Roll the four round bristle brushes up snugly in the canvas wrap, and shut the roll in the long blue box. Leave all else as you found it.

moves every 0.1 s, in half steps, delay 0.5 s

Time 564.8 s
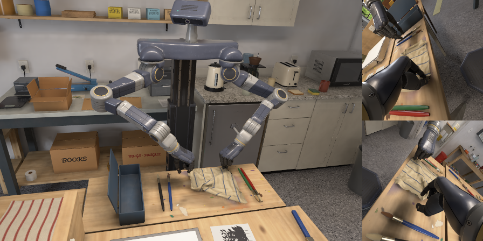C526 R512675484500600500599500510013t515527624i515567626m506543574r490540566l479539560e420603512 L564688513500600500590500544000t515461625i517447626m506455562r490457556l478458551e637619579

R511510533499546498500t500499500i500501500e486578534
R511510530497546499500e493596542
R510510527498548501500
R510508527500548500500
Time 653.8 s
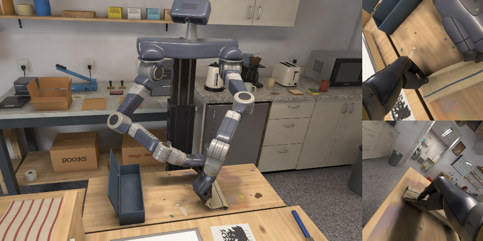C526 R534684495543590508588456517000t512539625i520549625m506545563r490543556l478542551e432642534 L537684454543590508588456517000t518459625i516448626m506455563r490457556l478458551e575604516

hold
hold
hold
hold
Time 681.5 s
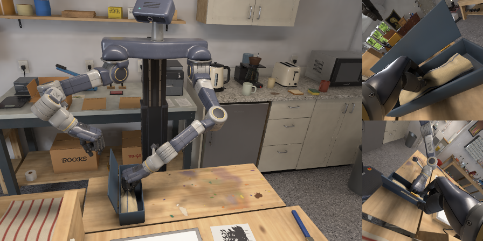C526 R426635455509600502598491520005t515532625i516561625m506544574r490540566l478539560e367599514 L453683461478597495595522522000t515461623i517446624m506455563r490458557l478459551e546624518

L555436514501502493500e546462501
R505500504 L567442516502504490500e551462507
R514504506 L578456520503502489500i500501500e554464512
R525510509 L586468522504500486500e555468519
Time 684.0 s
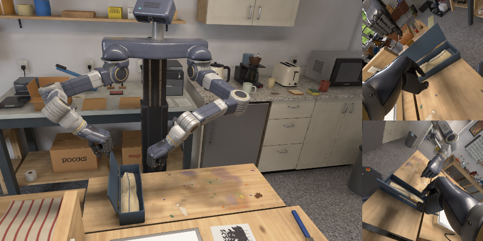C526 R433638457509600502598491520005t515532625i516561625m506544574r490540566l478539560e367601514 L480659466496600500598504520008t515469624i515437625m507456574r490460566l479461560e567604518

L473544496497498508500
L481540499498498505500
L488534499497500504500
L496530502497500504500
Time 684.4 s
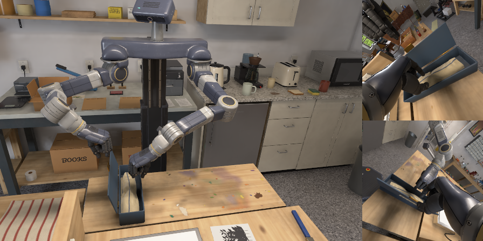C526 R432638457509600502598491520005t515532625i516561625m506544574r490540566l478539560e367601514 L461669462488599498597512521011t515471625i515435625m507456574r490460566l479461560e552612514

L499526503
L499524503
L499514503
hold
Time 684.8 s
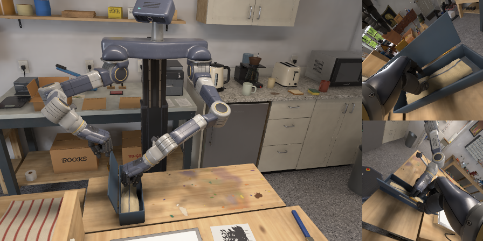C526 R432638457509600502598491520005t515532625i516561625m506544574r490540566l478539560e367601514 L455678461483598497596517522011t515471625i515435625m507456574r490460566l479461560e547619515

hold
Lt500495500i500503501
Lt500494500
Lt500494500i500505500
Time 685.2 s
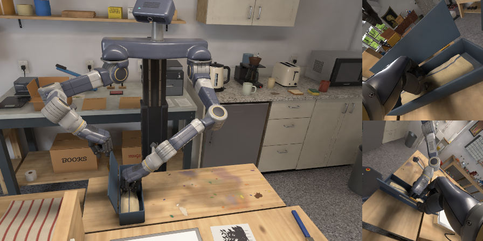C526 R432638457509600502598491520005t515532625i516561625m506544574r490540566l478539560e367601514 L454684461482598496596519522011t515471625i515435625m507456574r490460566l479461560e545623516

Lt500495500i501507500
Lt500495500i501507500
Lt500495500i501506500
Lt500494500i501509499
Lt500493499i501510498
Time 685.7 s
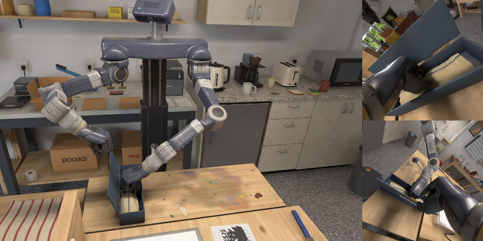C526 R432638457509600502598491520005t515532625i516561625m506544574r490540566l478539560e367601514 L454684461482598496596519522007t515468625i515437626m507456574r490460566l479461560e545623516

Lt500491499i501505499
Lt500493498i501508498
Lt501489496i502512496m500500498r500500499l500500499
Lt501485495i502517495m500500497r500500497l501500497
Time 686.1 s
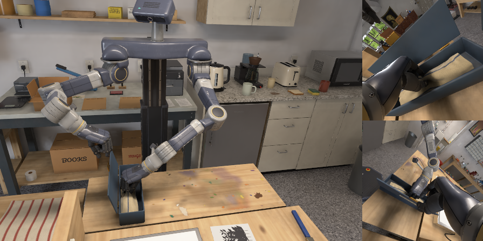C526 R432638457509600502598491520005t515532625i516561625m506544574r490540566l478539560e367601514 L454684461482598496596519522000t515464625i516442627m507456574r490460566l479461560e545622516

Li503516495m500500497
Lm500500497r500500497
Lm500500497r500500497l501500498
Lm500500497l501500498
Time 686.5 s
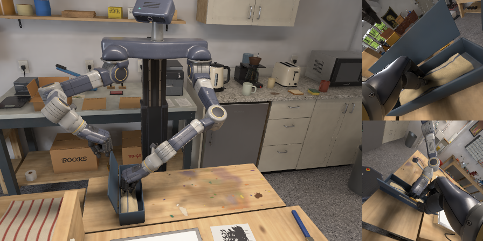C526 R432638457509600502598491520005t515532625i516561625m506544574r490540566l478539560e367601514 L454684461482598496596519522000t515462626i516443627m507456574r490460566l479461560e545622516

Lm500500497r500500497l500500498
Lm500500497r500500497l500500498
Lm500500497l500500498
Lm500500497r500499497l500499498
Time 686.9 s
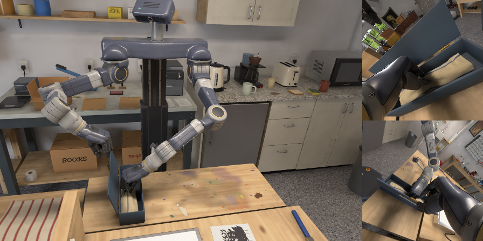C526 R432638457509600502598491520005t515532625i516561625m506544574r490540566l478539560e367601514 L453683461481598496596519522000t515461625i517445626m507456571r490460563l479461557e545622516

L505496504502500495500m500500497l500499498
L505488504503500489500
L505480504502502487500m500499498r500499499l500499499e494464480
L505474504502500487500l500499499
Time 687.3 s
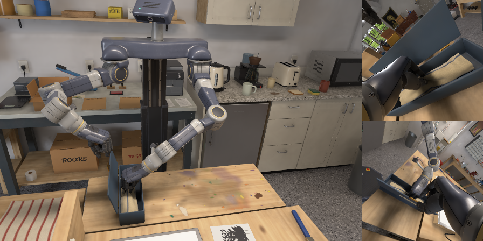C526 R432638457509600502598491520005t515532625i516561625m506544574r490540566l478539560e367601514 L454683461481598496596519522000t515461625i517445627m507456566r490460559l479461554e545622516

L506468503502500487500r499499499
L506466503502500487500r499499499l500499499
L506464503502500487500
L505466504502500490500r500498499
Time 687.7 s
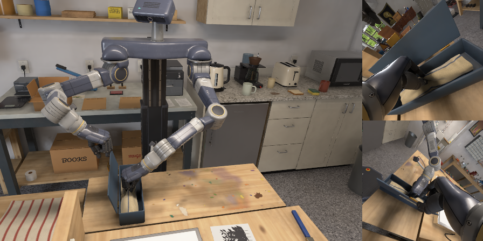C526 R432638457509600502598491520005t515532625i516561625m506544574r490540566l478539560e367601514 L454681461488599498597512522000t514461625i517447626m507456563r490459557l479459552e545618514

L504478503502500495500
Lr500499500
L502496504
hold
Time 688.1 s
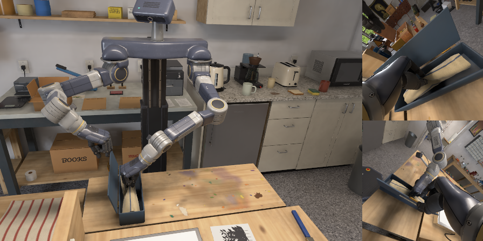C526 R432638457509600502598491520005t515532625i516561625m506544574r490540566l478539560e367601514 L456675461497600500597503522000t514461625i517447626m507455563r490458556l478458551e544610511

hold
hold
hold
hold
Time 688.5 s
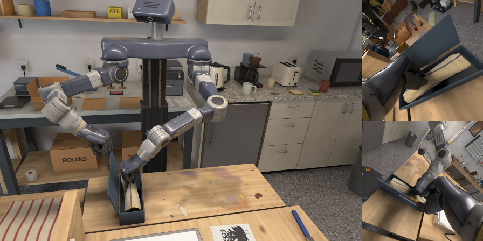C526 R432638457509600502598491520005t515532625i516561625m506544574r490540566l478539560e367601514 L456672461500600500598500522000t514461625i517447626m507455563r490457556l478458551e544608510

hold
hold
hold
hold
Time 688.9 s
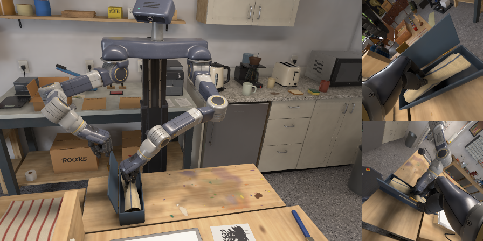C526 R432638457509600502598491520005t515532625i516561625m506544574r490540566l478539560e367601514 L456672461500600500598500522000t514461625i517447626m507455563r490457556l478458551e544608510

hold
hold
hold
hold
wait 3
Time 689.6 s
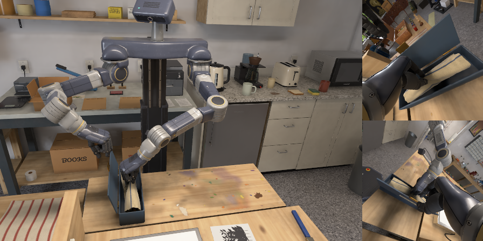C526 R432638457509600502598491520005t515532625i516561625m506544574r490540566l478539560e367601514 L456672461500600500598500522000t514461625i517447626m507455563r490457556l478458551e544608510

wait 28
L504480503
L505460504500502500500
L506450503e508472494
L514452504500502500500e513472495
L530462509e529482503
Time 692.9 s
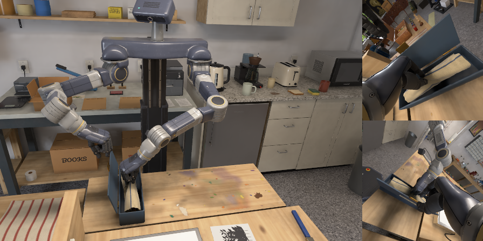C526 R432638457509600502598491520005t515532625i516561625m506544574r490540566l478539560e367601514 L456672461500600500598500522000t514461625i517447626m507455563r490457556l478458551e544608510

L548476513500502500500e542492512
L561490513e550500519
L567498515e552506522
L569502516e552508525
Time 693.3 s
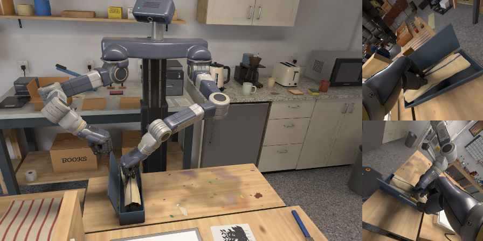C526 R432638457509600502598491520005t515532625i516561625m506544574r490540566l478539560e367601514 L458663461500600500598500521000t514461625i517447626m507455563r490457556l478458551e547603509

L569502516e551506528
L567502516500502500500e550506530
L567502516e545508530
L568502514e545508533
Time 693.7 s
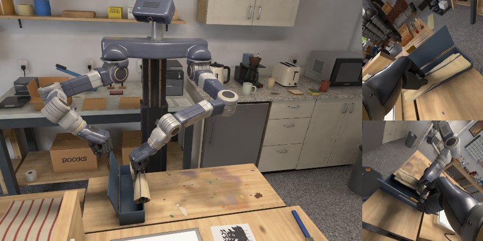C526 R432638457509600502598491520005t515532625i516561625m506544574r490540566l478539560e367601514 L468660463500600500598500520000t514461625i517447626m507455563r490457556l478458551e555602511

L568502514e540508533
L567504516e538508534
L565506516e537506535
L562512515
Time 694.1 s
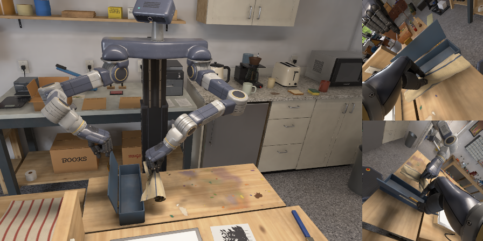C526 R432638457509600502598491520005t515532625i516561625m506544574r490540566l478539560e367601514 L482661466500600500598500519000t514461625i517447626m507455563r490457556l478458551e567603517

L557518513
L549526512
L541528510
L526518507
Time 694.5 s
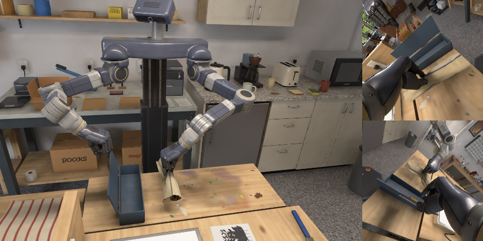C526 R432638457509600502598491520005t515532625i516561625m506544574r490540566l478539560e367601514 L497662469499600500598501519000t514461625i517447626m507455563r490457556l478458551e576605525

hold
hold
hold
hold
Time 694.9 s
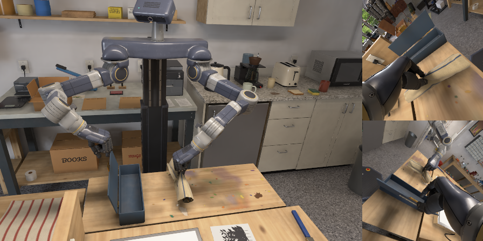C526 R432638457509600502598491520005t515532625i516561625m506544574r490540566l478539560e367601514 L510668471499600500598501519000t514461625i517447626m507455563r490457556l478458551e583609534

hold
L498498501
hold
hold
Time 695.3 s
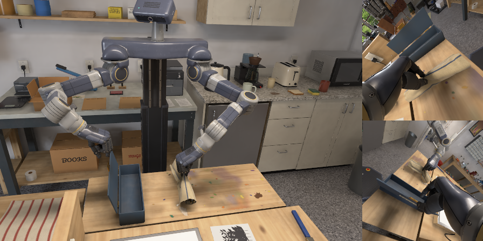C526 R432638457509600502598491520005t515532625i516561625m506544574r490540566l478539560e367601514 L511669472500600500598500519000t514461625i517447626m507455563r490457556l478458551e583610535

hold
hold
hold
hold
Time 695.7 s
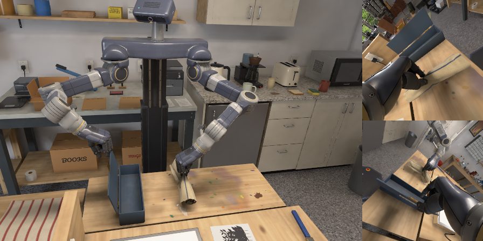C526 R432638457509600502598491520005t515532625i516561625m506544574r490540566l478539560e367601514 L511668471500600500598500519000t514461625i517447626m507455563r490457556l478458551e583610535

hold
hold
hold
hold
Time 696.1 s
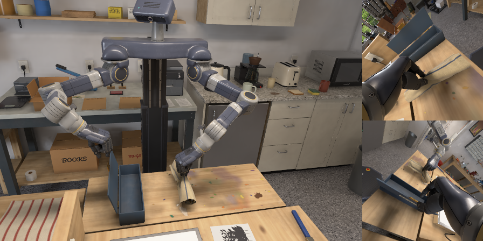C526 R432638457509600502598491520005t515532625i516561625m506544574r490540566l478539560e367601514 L511668471500600500598500519000t514461625i517447626m507455563r490457556l478458551e583610534

hold
hold
hold
hold
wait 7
